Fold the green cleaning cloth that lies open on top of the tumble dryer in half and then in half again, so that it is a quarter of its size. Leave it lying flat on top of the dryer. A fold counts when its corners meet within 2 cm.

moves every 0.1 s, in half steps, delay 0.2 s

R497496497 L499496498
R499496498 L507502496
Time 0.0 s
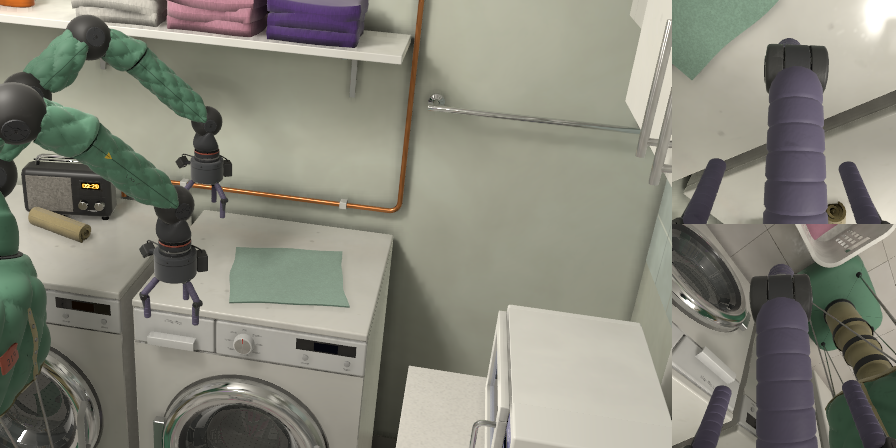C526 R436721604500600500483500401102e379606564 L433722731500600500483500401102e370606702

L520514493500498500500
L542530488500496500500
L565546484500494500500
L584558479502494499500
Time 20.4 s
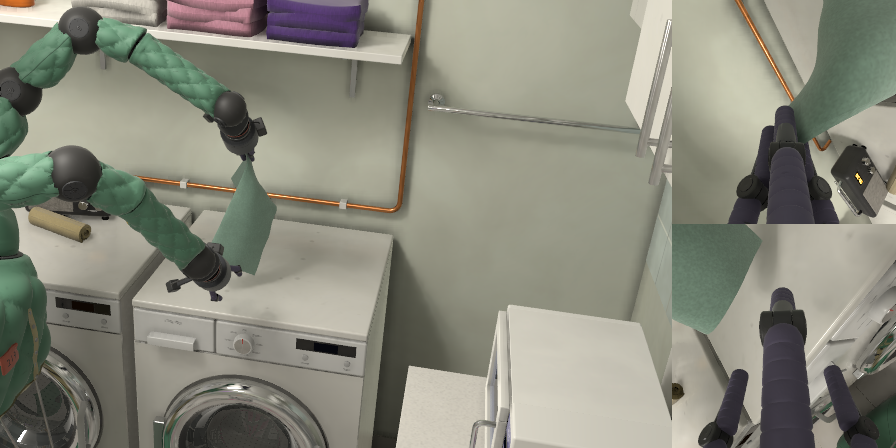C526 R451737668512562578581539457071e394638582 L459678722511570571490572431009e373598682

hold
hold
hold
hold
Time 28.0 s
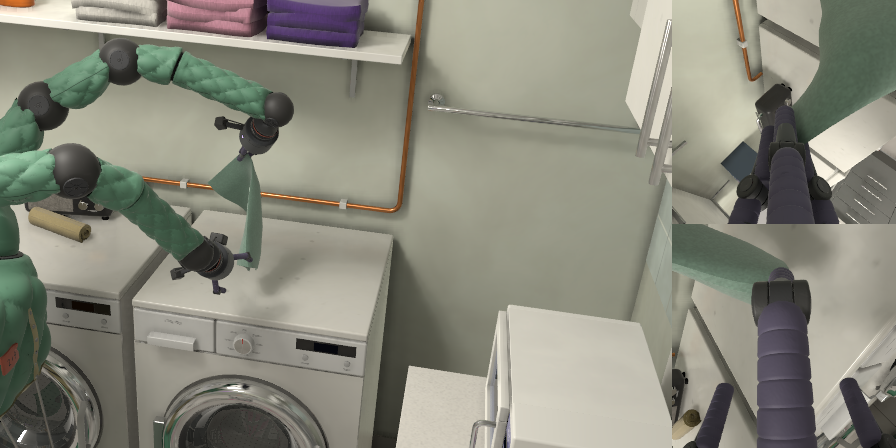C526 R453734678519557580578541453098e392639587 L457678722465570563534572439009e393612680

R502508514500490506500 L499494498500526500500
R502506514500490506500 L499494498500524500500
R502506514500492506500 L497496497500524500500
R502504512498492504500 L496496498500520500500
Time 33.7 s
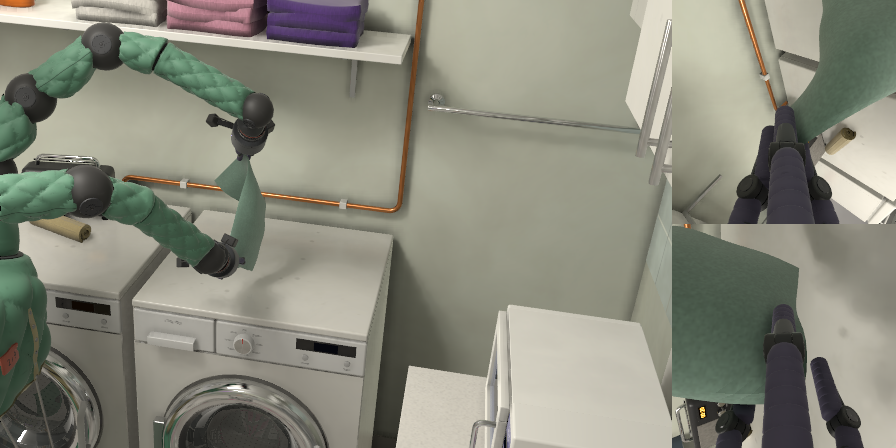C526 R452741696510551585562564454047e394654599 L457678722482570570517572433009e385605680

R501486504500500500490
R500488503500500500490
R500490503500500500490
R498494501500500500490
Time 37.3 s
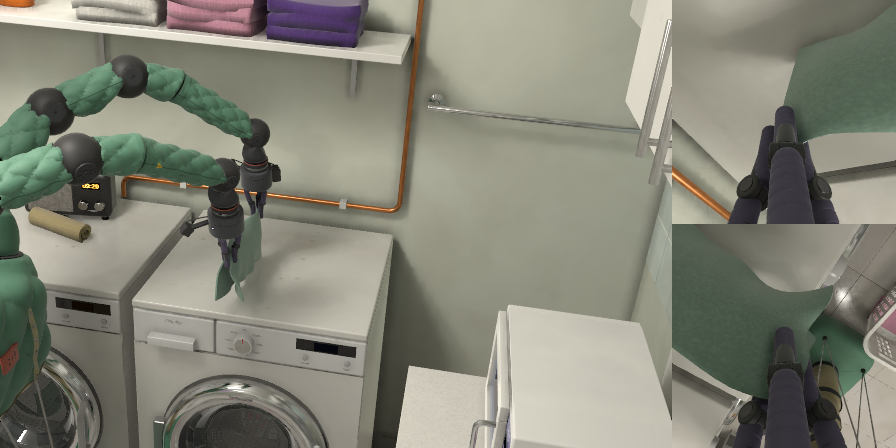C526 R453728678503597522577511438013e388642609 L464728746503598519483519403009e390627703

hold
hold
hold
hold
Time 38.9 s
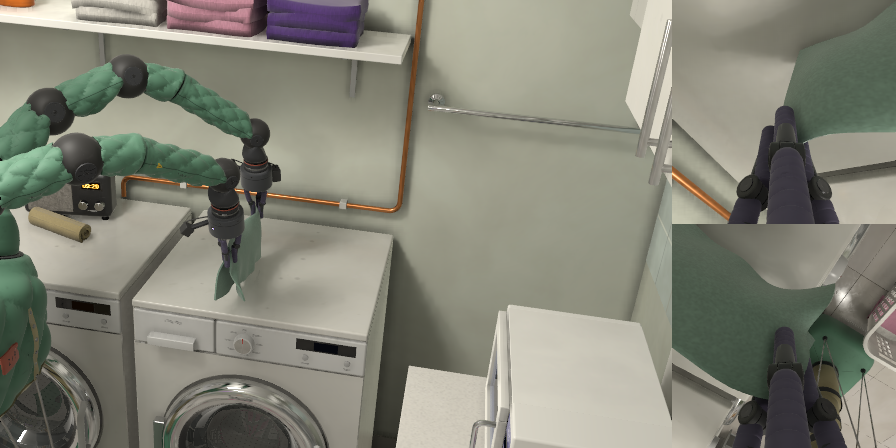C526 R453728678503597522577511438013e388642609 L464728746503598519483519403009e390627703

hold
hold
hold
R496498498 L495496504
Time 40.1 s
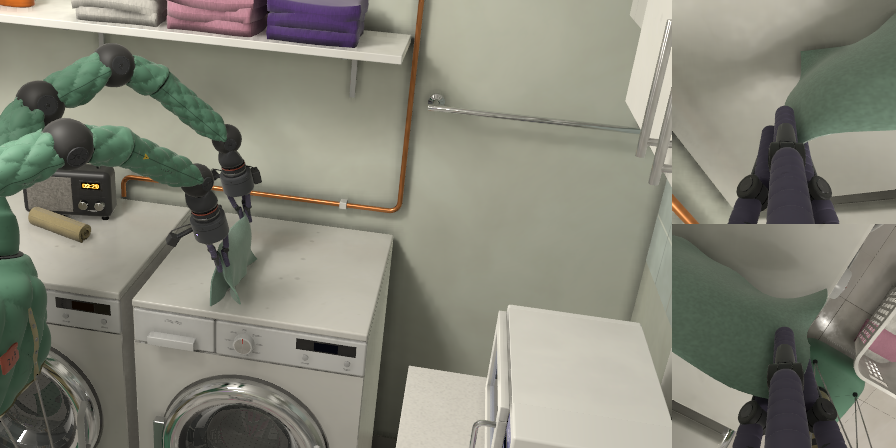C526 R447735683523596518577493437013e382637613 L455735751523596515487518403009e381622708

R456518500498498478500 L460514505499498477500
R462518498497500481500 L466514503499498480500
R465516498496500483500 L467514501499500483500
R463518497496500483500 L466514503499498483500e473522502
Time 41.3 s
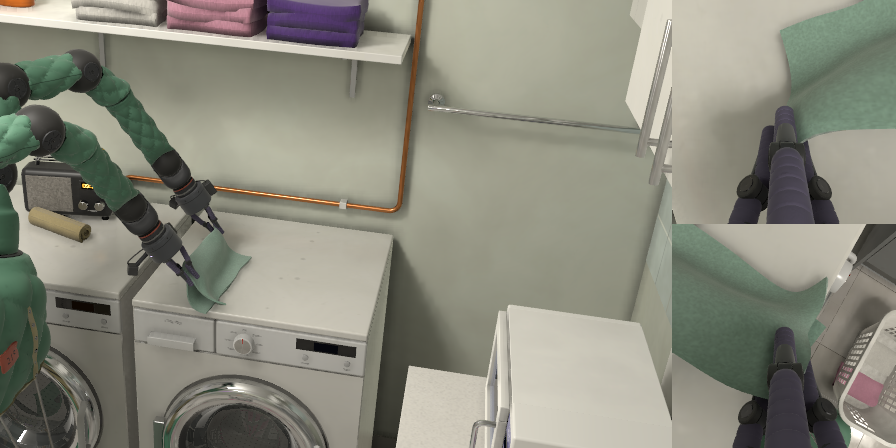C526 R428747684556582513570462439013e367633621 L436747752556583510494516401009e362627708

R433536473497500474500 L437532477498498473500
R435536469496500477500 L437530475498498476500
R437532469496500480540 L441528474498498478500
R447528471496500483540 L449524477497500481500e473532496
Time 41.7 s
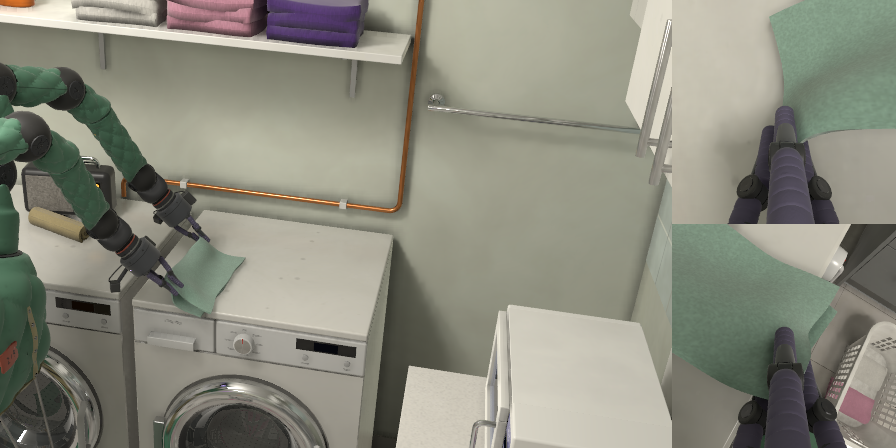C526 R419753681567573512563451440013e359638624 L426753749567574508496515401009e353637703

R458522478497502487540 L462518482498500486500e484522506
R473512483498502491540 L477508488e493510511
R487504490499502496540 Le498506507
R493498495499500498533 L495498494
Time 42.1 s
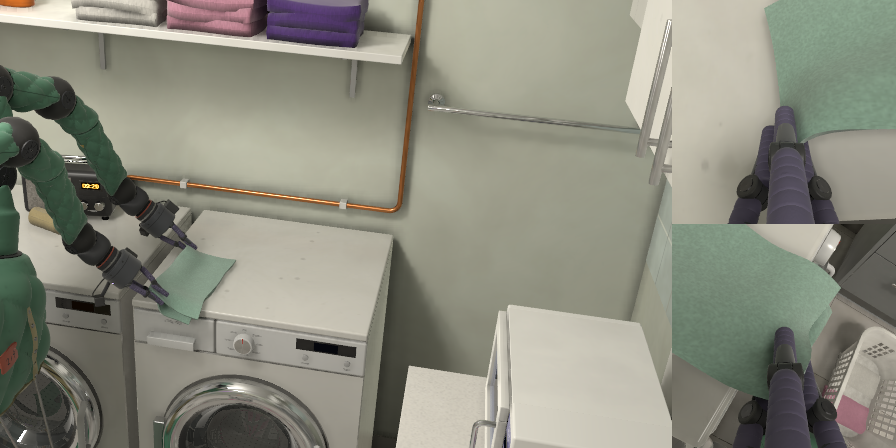C526 R411758677574567510559445441018e352642626 L419757746574567508498514401009e348642701

R497498497
hold
hold
hold
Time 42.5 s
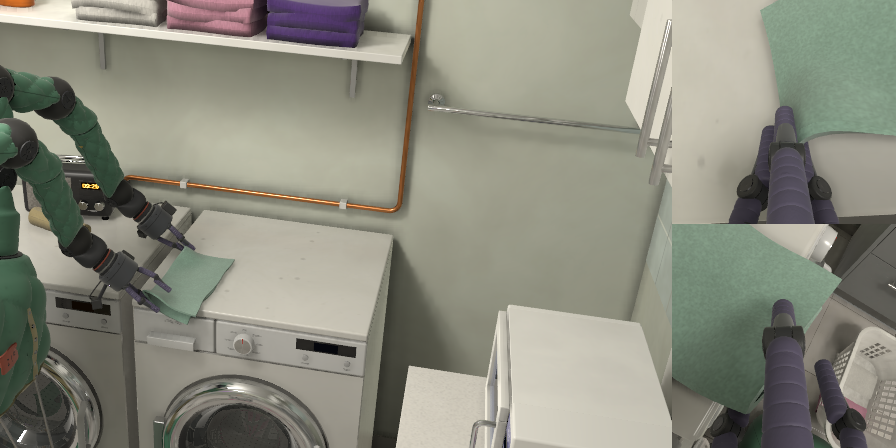C526 R410758677575566510558444441055e351643627 L418758745574566508498514401009e347642702

hold
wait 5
R490496488
R481494474501500502500
R475490451502500506500
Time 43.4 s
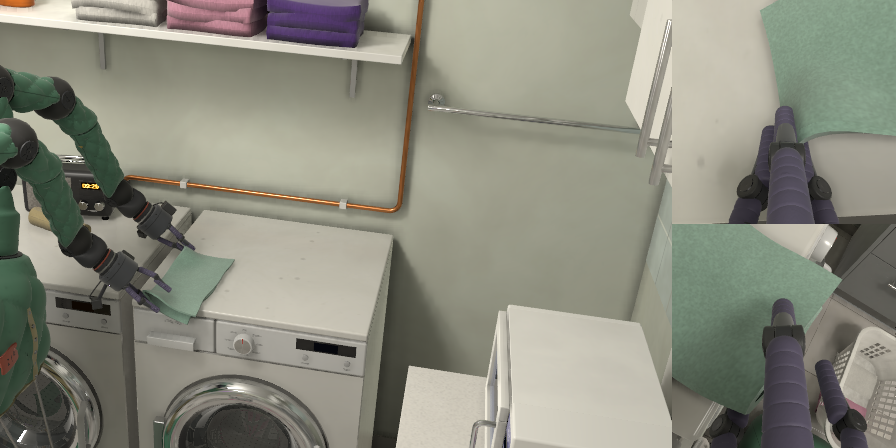C526 R410758677575566510558444441055e351643627 L418758745574566508498514401009e347642702

R475482430503500510500
R480478405504500520500e527436438 Le501504502
R488472392505500525500 L499496498500500500530
R499466386504500530500
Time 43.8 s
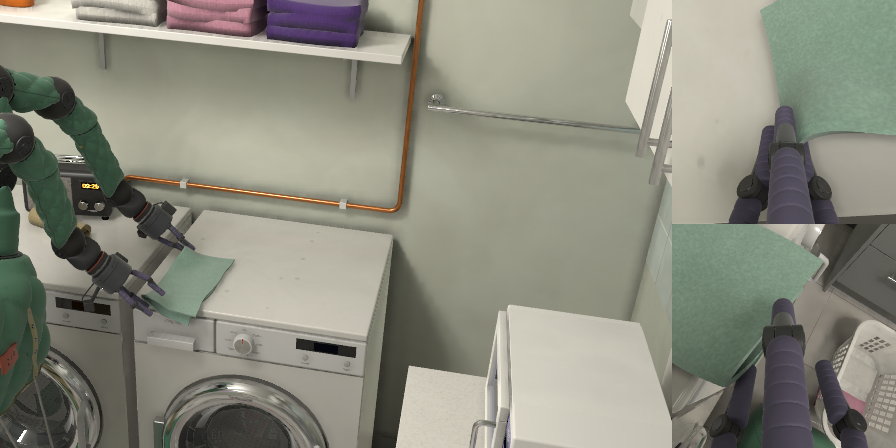C526 R407757669572568511560446441056e351639623 L418758745574566508498514401009e347642702

R506462388506500532500
R510458397504500533500
R511454404506502532500 L494494500
R514454410504500530500 L488494502502498506500
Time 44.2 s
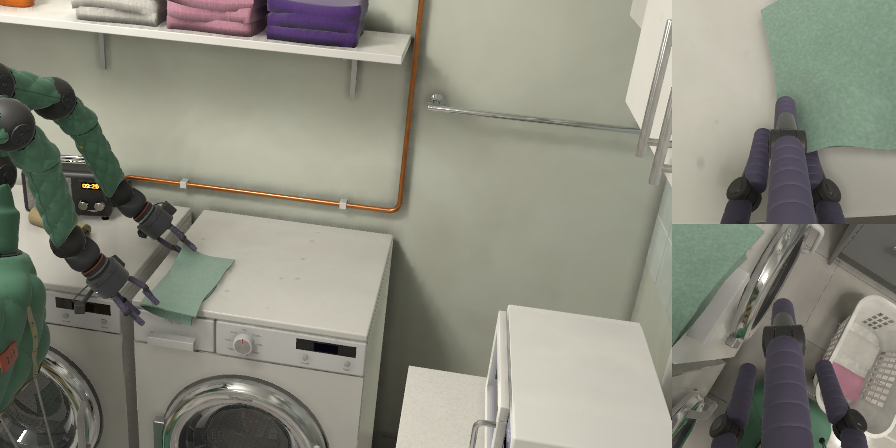C526 R407752652560579513568458439056e357627609 L418758745574566507498513401031e348643702

R513454413504502530500 L482492507502498512500
R513456416504500530500 L475488511504500520500
R512458417504500530500 L468484514505500527500
R512458417504500530500 L465476514507500533500
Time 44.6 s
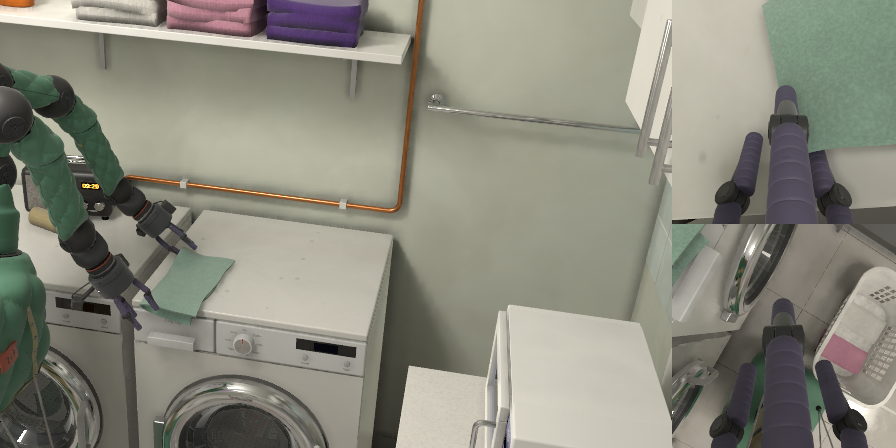C526 R409745638546587515574472438056e363617592 L417757746572569508498514401039e347642701

R513456416505500527500 L464470510507500536500
R513458416503500526500 L470458507507500536500
R512460417504500523500e534458422 L475446505505500535500
R511460420504500523500e521464422 L481438503506500532500
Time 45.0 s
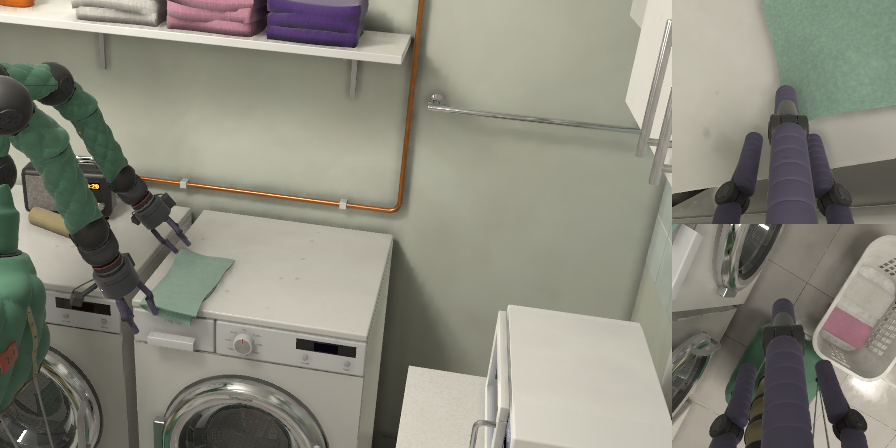C526 R411739625532593518577485438056e369608578 L412754748559580510495516401039e348634701

R511462423504500520500e512472424 L484434500504500530500
R511464429503500519500 L487434500505500527500e520414520
R506472448 L492450499
R501486470501500507500
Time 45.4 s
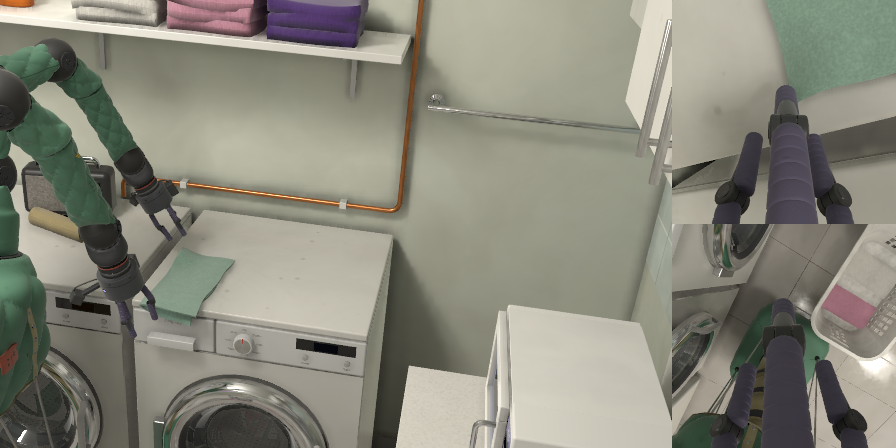C526 R414733612520596519578496438056e372601565 L409745748544589513492518402039e349620703

L496488498
L497494500
R499496498
hold
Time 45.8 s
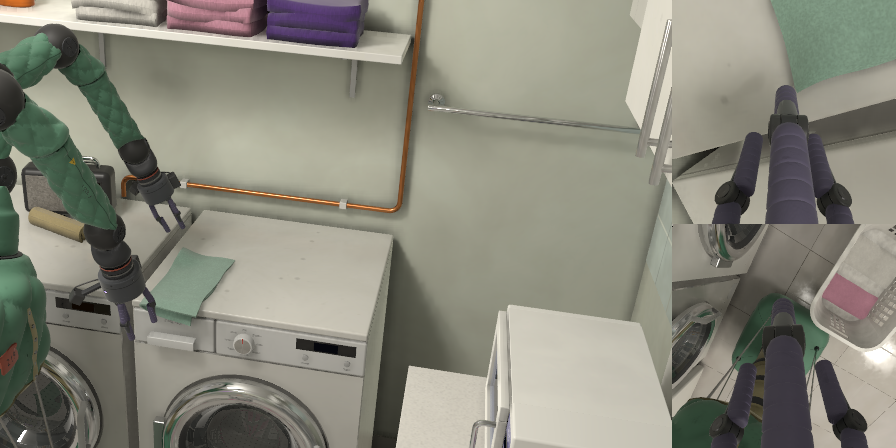C526 R414731607516597520578500438056e372599559 L408741748539591514491519402039e351613704

hold
hold
R499496496500500500503 L501496492503500503504
R496494493 L503494485504500505500
R497494490498500501500 L508494478505500506500
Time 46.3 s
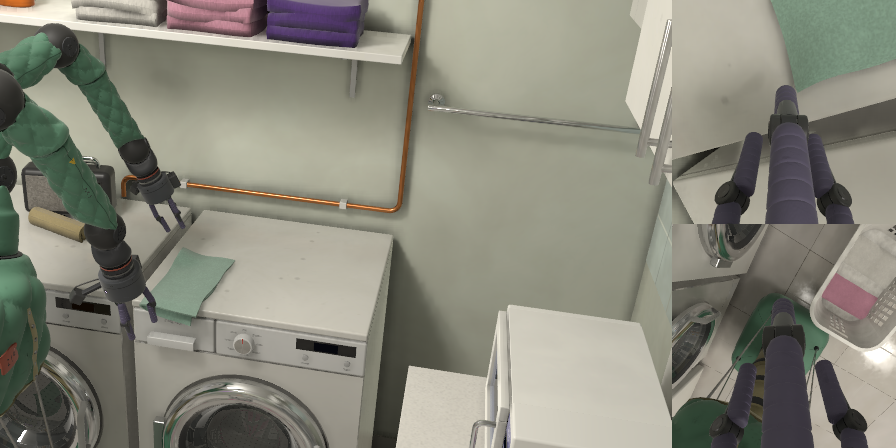C526 R415731607516597520578500438056e372599559 L408741749539591514491518402039e351612704

R495494488 L508494478505500506500
R497494487 L509494477505500506500
R497494487498500501500 L510494478505500506500
R497494487498500501505 L509494477505500506507
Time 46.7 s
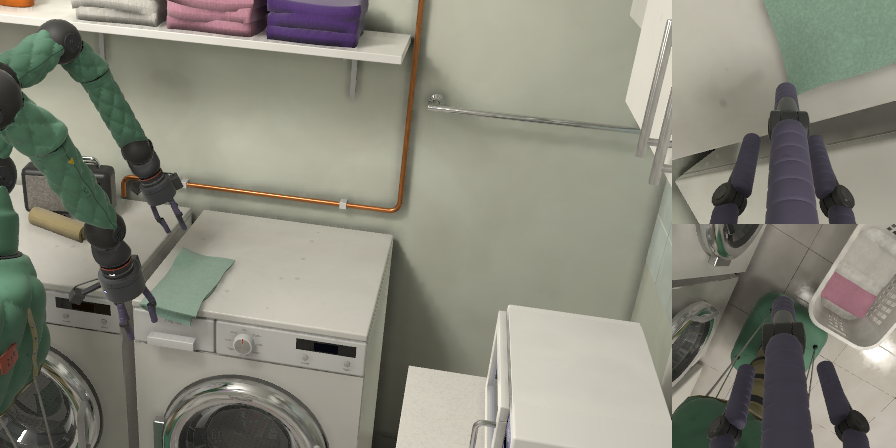C526 R414730606516597519578500438059e372599558 L410740746536592516491521403043e353610705

R498494488 L512492480507500505500
R497494490 L512492480507500505500
R497492490498500501500 L508494478507500505500
R495492488 L506496476505500506500
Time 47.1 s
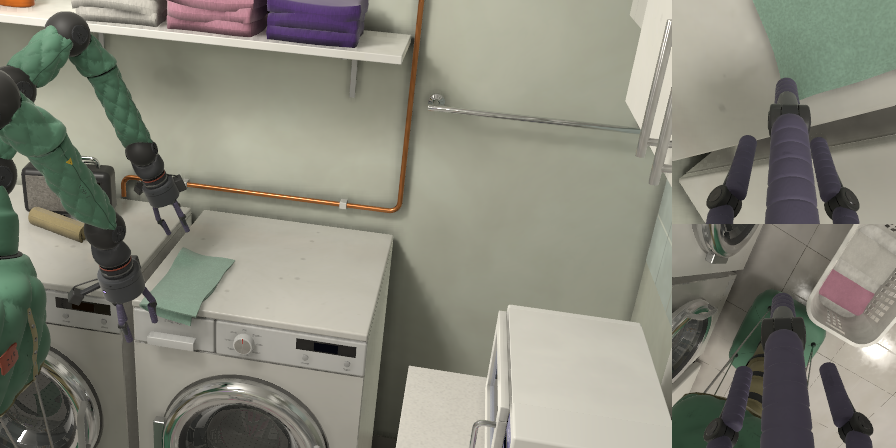C526 R415730604515597519578500438064e372598557 L412740743533593519490523403050e357606708

R497492490 L505496475505500506500
R495494488 L505496478505500506500
R497494490498500501500 L506494476505500506500
R498494488 L506494479505500506500
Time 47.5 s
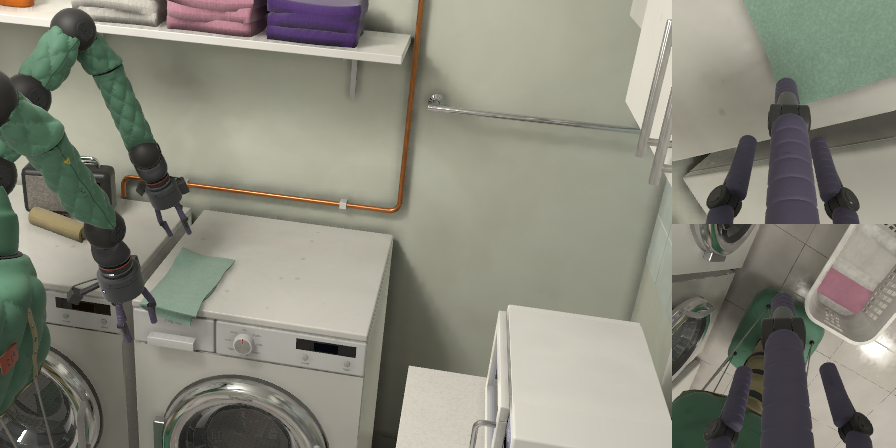C526 R414729603515597518578500438064e371598556 L413739739530593522489526404050e360604708

R498494488 L508494478505500506500
R498494488498500501500 L506496479505500506500
R495494488 L508496478505500506500
R497494490 L508494478505500506500
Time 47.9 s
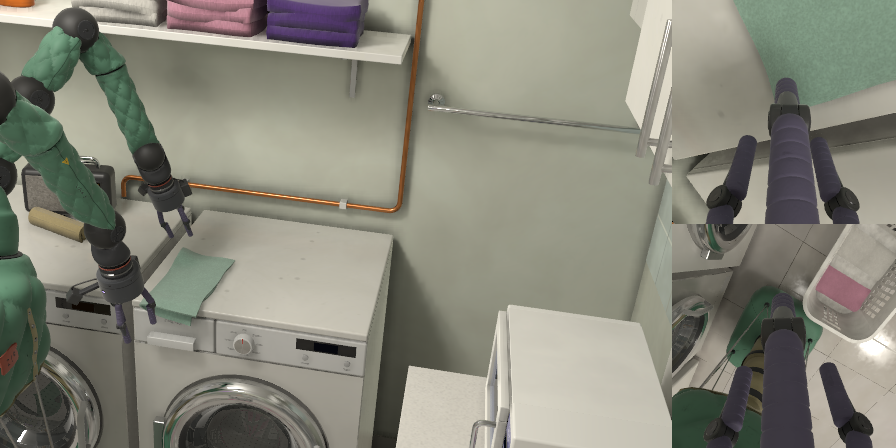C526 R414728602514598517578500438064e370597555 L415739736527593524488528405050e362603707

R497492484498500501505 L513492468506500508507
R496486470497500503500 L527490438516500516500
R496480454494500505510 L539486407525500523513
R495480441492500506500 L539488381532500526500
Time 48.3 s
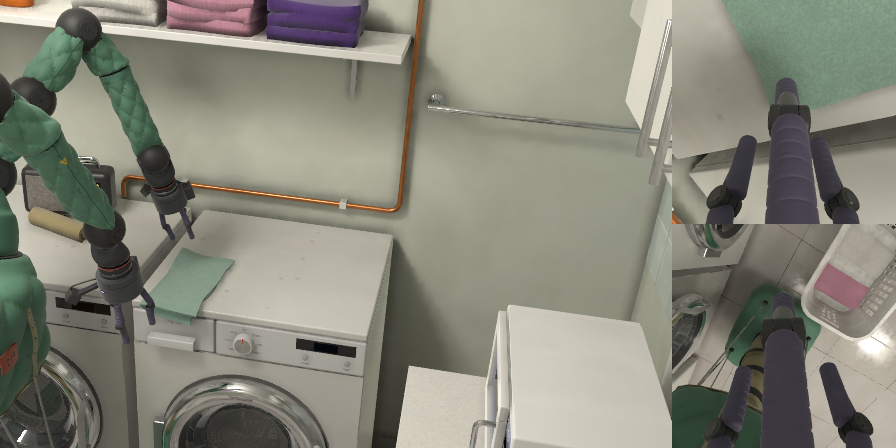C526 R414728600513598517578500438064e370597554 L417739732523593527487530406050e364603705

R497482437492500506514 L530492371538498520518
R496486436492500506500 L509500370543498511500
R493490435492500506505 L494506372547498500505
R493494435491500508500 L483510371549500493500
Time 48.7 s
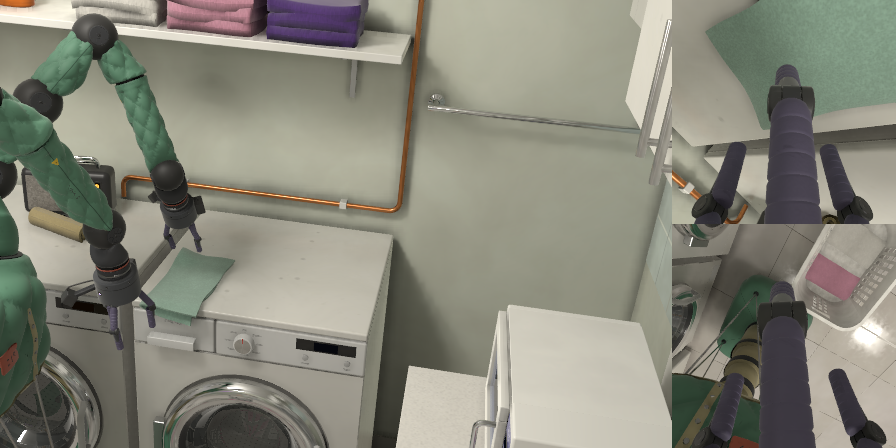C526 R414725591510599513578500438079e367595550 L423738715511590543483544412068e375604697

R493494435491500508505 L479512369551502489505
R494496434491500508500 L478512367549502487500
R496496436491500505505 L476516369549502487500
R494498437491500505500 L476522374548500489500
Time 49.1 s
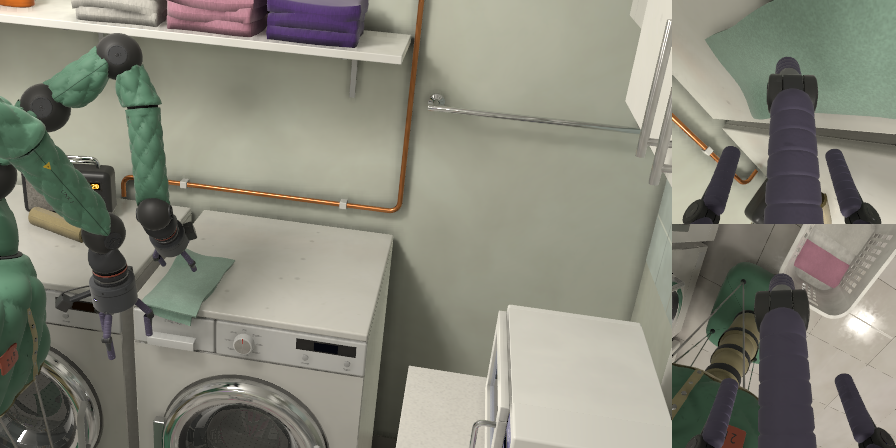C526 R413725581506599509578501438090e366595545 L421740694513575565484566426079e392611683

R494500440491500505504 L475534377546500490500
R494504440491500508500 L476546384544500490500
R495506444492500506500 L477558394541500489503
R496506454494500505500 L480570417535500492500
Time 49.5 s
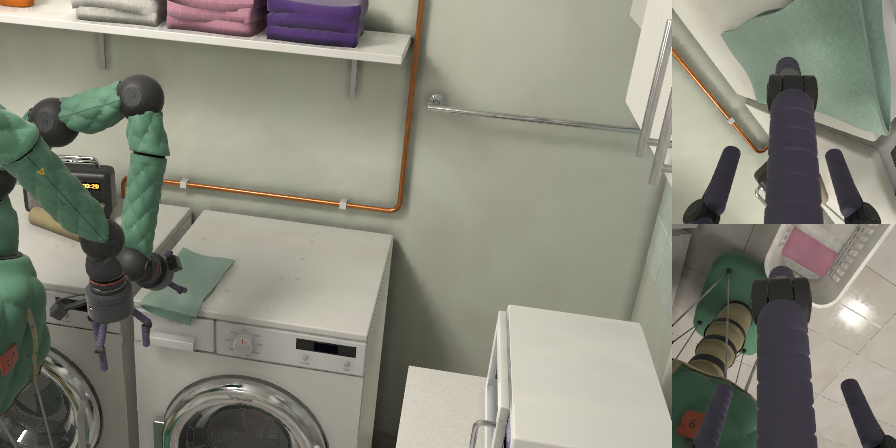C526 R413725571503600504578500438099e364595540 L418744674516555582489583446079e408625658

R496504467495500504500 L484580443529500494500
R496502480 L491590476523500496500
L494594500517502496500
L497588515513502497500
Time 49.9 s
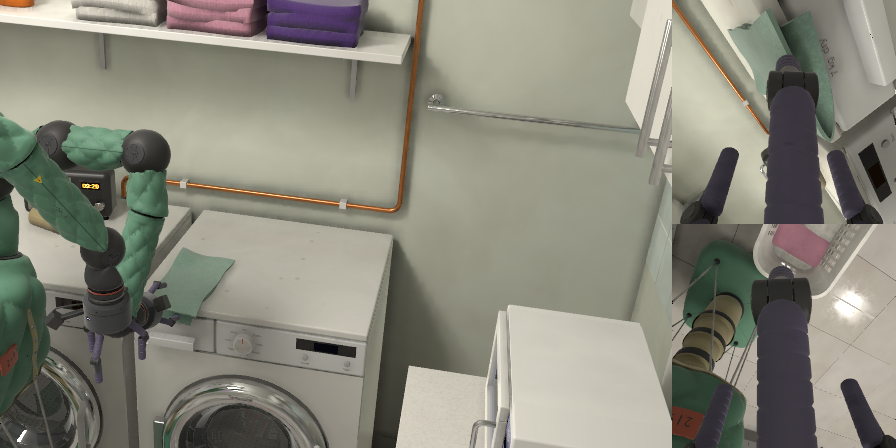C526 R413726564500600501578501438099e365596537 L415755661518538591492593463082e415647635

L499570517509502498500
L497544513
hold
hold
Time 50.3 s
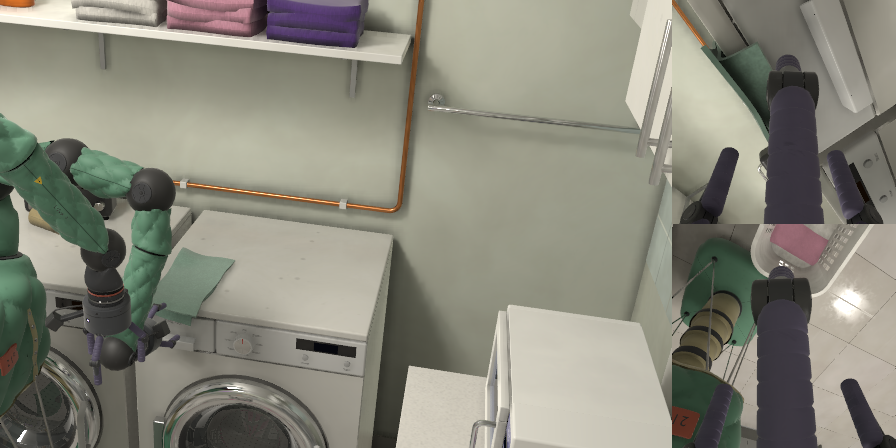C526 R413726563500600501578501438099e365597537 L415768663519530593493595471082e418667633

hold
hold
hold
hold
R497498503 L501498502
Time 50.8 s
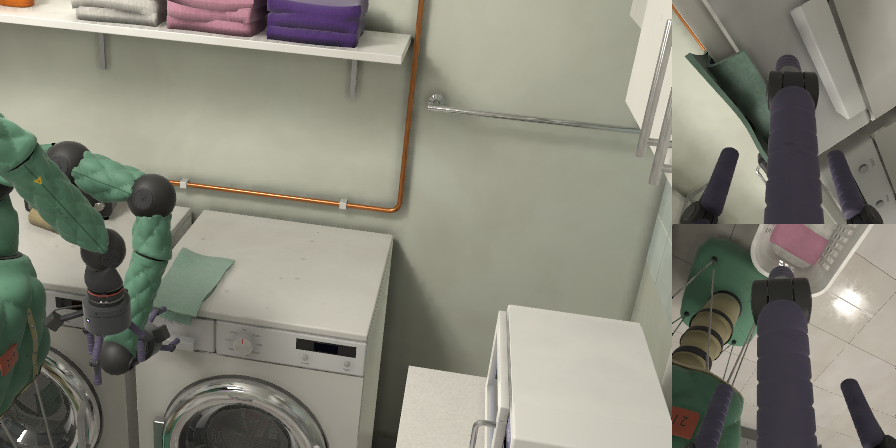C526 R413726563500600500578501438099e365597537 L415770663519530594493595471082e418670634

R498498504
hold
hold
hold
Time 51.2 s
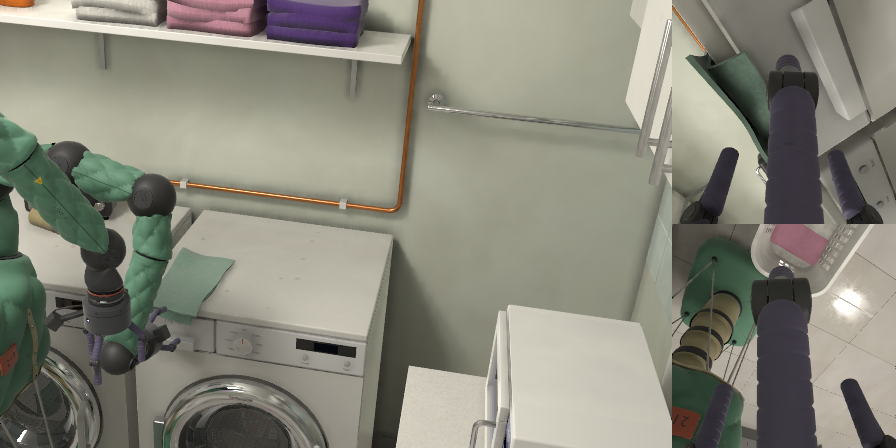C526 R413726564500600500578501438099e365597537 L415770663519530593493595471082e418670634

L502498514502500499500
L506496532
L510496552
L511496563
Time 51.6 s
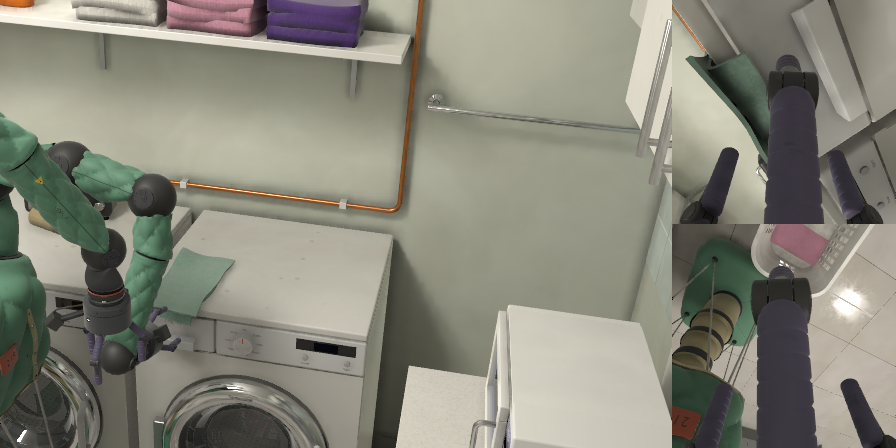C526 R413726564500600501578501438099e365597537 L416770664519530594494596471082e418670634

L511498563
L509496555499500498483
L505492537
L501488520500500500467e507496520
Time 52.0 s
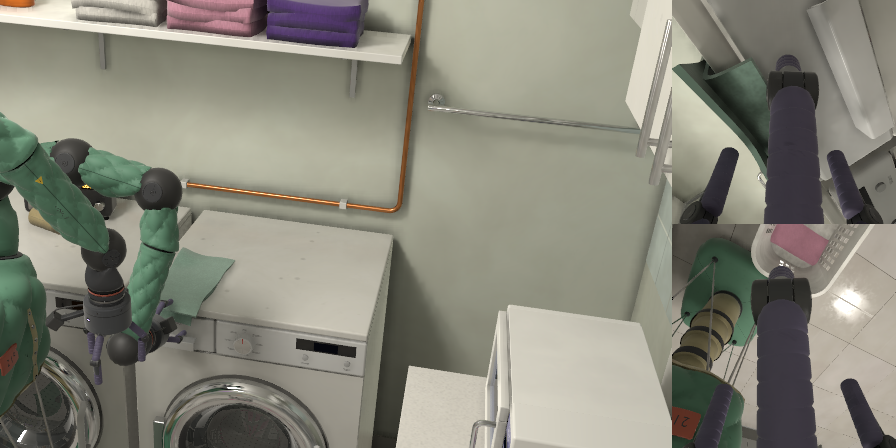C526 R413726564500600501578501438099e365597537 L418770673519529594494596471082e419671644

L500484506e509490505
L498480501502500499460
L499478498502500499460
L497476500502500499460
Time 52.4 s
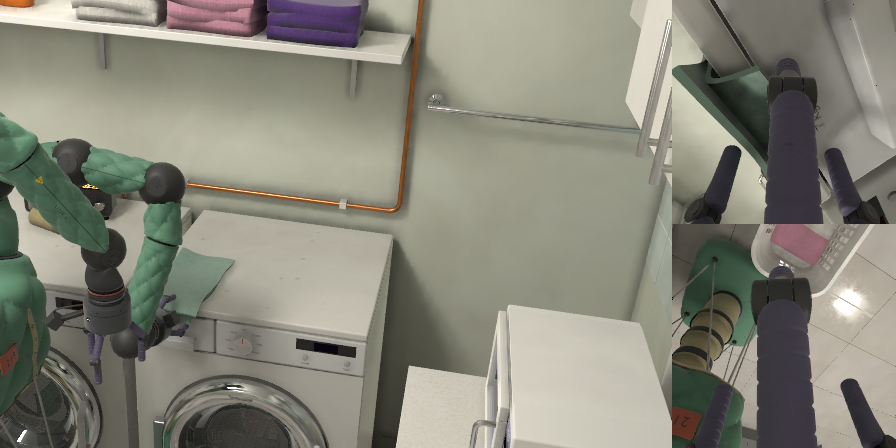C526 R413726564500600500578501438099e365597537 L418769677519530594494596471070e420670649

R497496500 L497478500500500500500
L497482500498500501490
L497486500498500501490
L497488500
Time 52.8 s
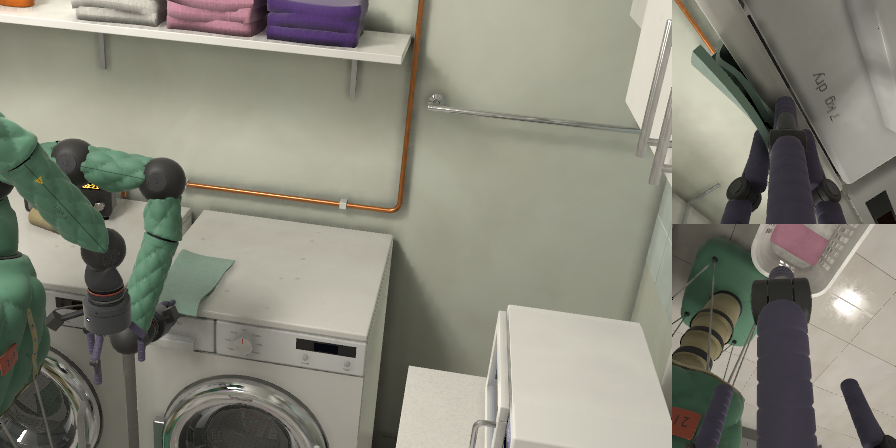C526 R413726564500600500578501438099e365597537 L418765677520529594494596472021e420667649

L497492500
hold
hold
L499498498499500498494
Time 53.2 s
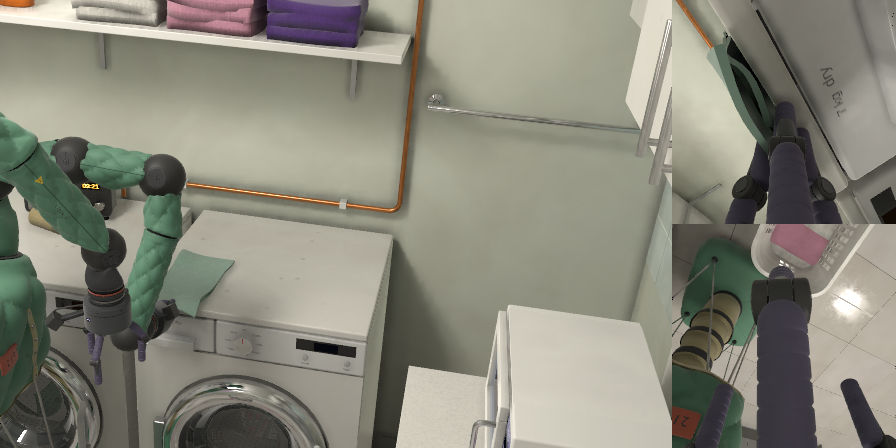C526 R413726564500600500578501438099e365597537 L418764677519529594494596472015e420665649

hold
L497496500
L498488501494500502500
L498474504490500503500
